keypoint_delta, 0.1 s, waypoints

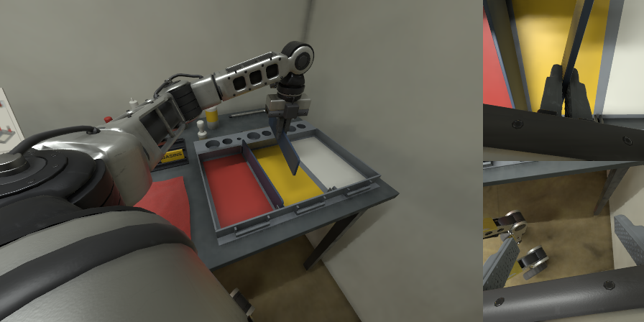R 354 183 53, -25 84 49, 89 0 45, 110. L 126 285 440, -1 100 0, 99 1 10, 5. Base. Head 42 42. Camera 1230, 0 67 74, 100 0 0

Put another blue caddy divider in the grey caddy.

R500500500500500500500499500 L578509486496500504508500497 B500500500 E498500
